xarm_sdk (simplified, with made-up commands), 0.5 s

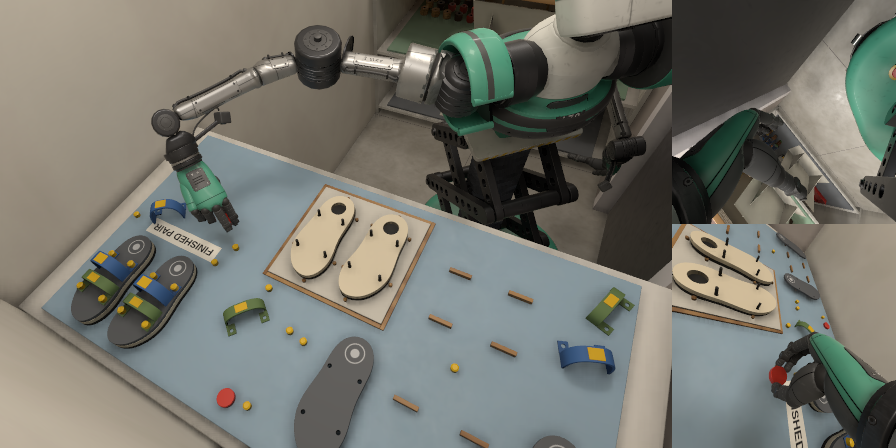R 133 -749 916, -1 -1 -100, 95 31 -1, 23, tips 15 26 124, 24 65 126, 6 64 125, -10 42 56, -22 41 52. L 12 275 603, -77 -19 -61, -26 -78 57, 96, tips 15 12 123, 21 -106 124, 4 -106 125, -13 -107 122, -28 -104 102. Base. Camera 705 -572 1596, -58 5 -81, 23 97 -10
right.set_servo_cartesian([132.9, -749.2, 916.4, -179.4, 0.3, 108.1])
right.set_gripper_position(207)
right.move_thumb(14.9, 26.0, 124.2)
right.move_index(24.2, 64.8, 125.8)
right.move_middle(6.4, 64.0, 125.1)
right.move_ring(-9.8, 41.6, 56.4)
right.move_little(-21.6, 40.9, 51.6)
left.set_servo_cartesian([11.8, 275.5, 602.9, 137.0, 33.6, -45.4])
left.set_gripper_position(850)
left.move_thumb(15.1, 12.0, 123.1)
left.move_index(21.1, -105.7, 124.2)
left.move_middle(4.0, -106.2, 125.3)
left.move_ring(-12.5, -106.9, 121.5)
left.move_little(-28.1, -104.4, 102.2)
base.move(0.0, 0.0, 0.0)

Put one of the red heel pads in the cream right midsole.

right.set_servo_cartesian([143.7, -661.3, 923.0, -179.9, 0.1, 126.4])
right.set_gripper_position(75)
right.move_thumb(16.1, 37.5, 121.4)
right.move_index(22.8, 57.1, 123.6)
right.move_middle(6.2, 60.2, 123.7)
right.move_ring(-10.6, 42.3, 55.8)
right.move_little(-21.4, 41.5, 51.0)
left.set_servo_cartesian([11.8, 275.4, 602.9, 137.0, 33.6, -45.4])
base.move(0.1, 0.0, 0.0)
